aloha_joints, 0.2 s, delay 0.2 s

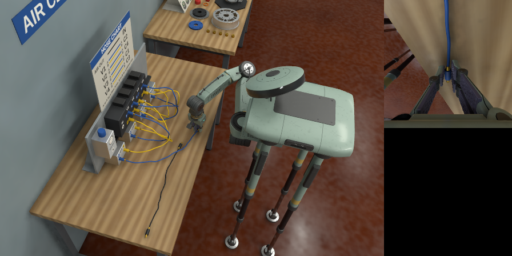R joints 85 111 -69 145 117 -96 171, 467 -70 29, -7 -19 -98, 95 -31 0, 15. Torso joints 578. Base. Camera 216 1169 1528, 15 -63 -76, -96 -28 4
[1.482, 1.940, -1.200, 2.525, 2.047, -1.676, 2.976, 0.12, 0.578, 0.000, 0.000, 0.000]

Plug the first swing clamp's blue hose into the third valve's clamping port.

[1.436, 1.956, -1.066, 2.405, 2.119, -1.792, 2.765, 0.00, 0.578, 0.000, 0.000, 0.000]
